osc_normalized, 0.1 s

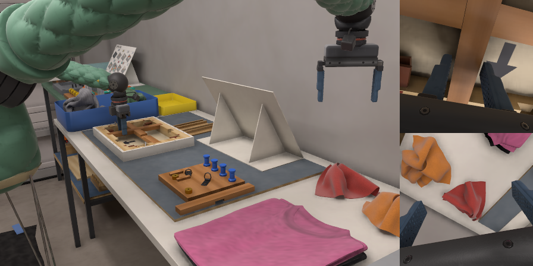R 734 -624 322, 0 0 -100, -63 78 0, 110. L 650 351 49, 0 0 -100, -17 -98 0, 37. Base. Camera -107 -1094 530, 60 74 -30, 76 -64 -4

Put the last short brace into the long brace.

[0.000, 0.000, 0.000, 0.000, 0.000, 0.000, -1.00, 0.000, 0.005, 0.011, 0.000, 0.000, 0.000, 0.32, 0.000, 0.000, 0.000]
